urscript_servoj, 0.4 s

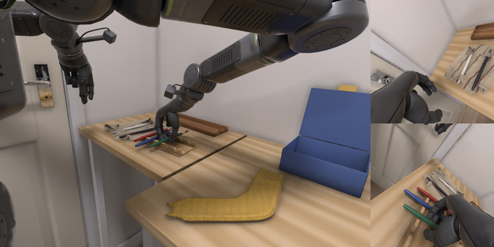R joints 42 87 -67 111 94 -31 -24, 373 -374 28, 0 0 -100, 78 63 0, 21, tips 15 29 125, 24 64 125, 6 64 125, -10 40 61, -21 40 55. L joints 87 -4 -90 94 49 -97 98, 426 -133 153, 1 0 -100, -100 -5 -1, 38, tips 15 -20 125, 24 -73 126, 7 -73 125, -10 -40 66, -22 -39 60. Torso joints 327. Base. Camera -242 -285 273, 93 -22 -30, -22 -97 3
servoj([0.7359, 1.5260, -1.1706, 1.9351, 1.6332, -0.5456, -0.4254]) # right
rq_move(200) # right
set_thumb([0.015, 0.029, 0.125]) # right
set_index([0.024, 0.064, 0.125]) # right
set_middle([0.006, 0.064, 0.125]) # right
set_ring([-0.010, 0.040, 0.061]) # right
set_little([-0.021, 0.040, 0.055]) # right
servoj([1.5257, -0.0639, -1.5733, 1.6409, 0.8625, -1.6858, 1.7101]) # left
rq_move(155) # left
set_thumb([0.015, -0.020, 0.125]) # left
set_index([0.024, -0.073, 0.126]) # left
set_middle([0.007, -0.073, 0.125]) # left
set_ring([-0.010, -0.040, 0.066]) # left
set_little([-0.022, -0.039, 0.060]) # left
set_torso([0.327])
set_base([0.000, 0.000, 0.0000])

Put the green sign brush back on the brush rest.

servoj([0.7503, 1.5339, -1.1551, 1.9499, 1.6321, -0.5726, -0.4073]) # right
rq_move(199) # right
set_thumb([0.015, 0.029, 0.124]) # right
set_index([0.024, 0.063, 0.125]) # right
set_middle([0.006, 0.068, 0.125]) # right
set_ring([-0.010, 0.040, 0.064]) # right
set_little([-0.020, 0.039, 0.058]) # right
rq_move(154) # left
set_thumb([0.015, -0.020, 0.124]) # left
set_index([0.024, -0.074, 0.125]) # left
set_middle([0.006, -0.073, 0.125]) # left
set_ring([-0.010, -0.040, 0.065]) # left
set_little([-0.021, -0.039, 0.059]) # left
set_base([0.000, 0.000, -0.0003])
